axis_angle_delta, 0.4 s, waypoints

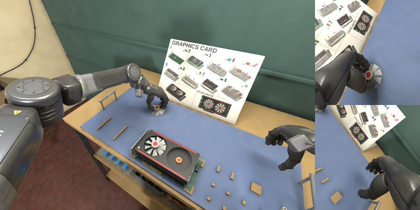R 408 -292 122, 0 1 -100, 100 1 0, 63, tips 15 8 125, 21 85 126, 4 86 126, -12 86 122, -27 88 109. L 649 95 33, 0 0 -100, -39 92 0, 43, tips 15 -18 125, 21 -76 125, 4 -76 126, -12 -76 122, -28 -79 109. Base. Camera 146 11 516, 73 12 -68, 14 -99 -2

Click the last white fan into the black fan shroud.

right position: 0.0 0.0 0.0; gripper: 6.3; thumb: 0.0 0.0 0.0; index: 0.0 0.1 0.0; middle: 0.0 0.0 0.0; ring: 0.0 0.0 0.0; little: 0.0 0.0 0.0
left position: 0.0 0.0 0.0; gripper: 2.7; thumb: 0.0 -0.8 0.0; index: 0.0 0.9 0.0; middle: 0.0 1.0 0.0; ring: 0.0 0.9 0.0; little: 0.0 1.1 0.0
base: 0.0 0.0 0.0
